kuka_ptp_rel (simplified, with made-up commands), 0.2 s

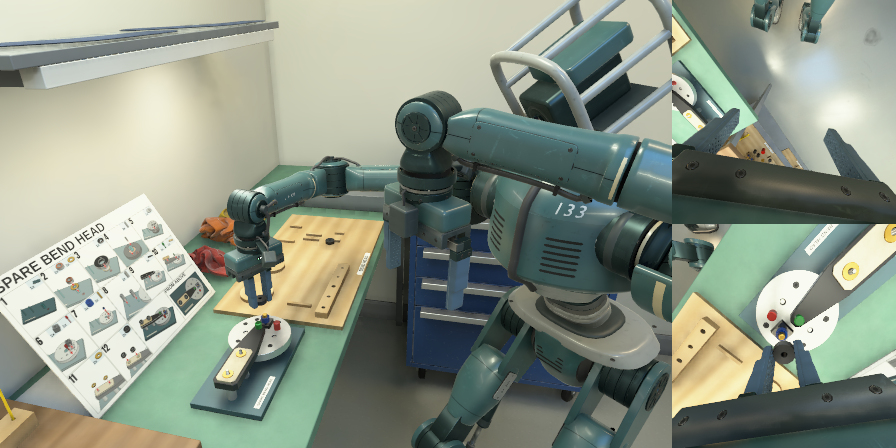R joints 81 56 -74 87 -95 98 -72, 504 -342 111, 0 1 -100, 98 21 0, 25. L joints 128 20 -97 88 -55 97 -112, 414 46 328, 0 0 -100, 0 100 0, 110. Torso joints 330. Base. Camera 779 442 662, -46 -78 -43, -85 53 -4

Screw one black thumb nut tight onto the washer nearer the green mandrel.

R: PTP_REL {A1 1.72, A2 -8.20, A3 -0.44, A4 -7.36, A5 -1.19, A6 0.65, A7 -1.71}
R: GRIP(0.3)
